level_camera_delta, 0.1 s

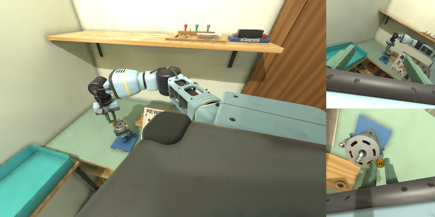R -281 457 467, 0 100 0, -92 0 -39, 18. L -374 164 -277, -17 7 98, 96 -21 18, 110. Base. Head -61 39. Camera 634, 0 63 78, 100 0 0

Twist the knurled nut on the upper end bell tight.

R502500499500559500491 L500500500 B500500500
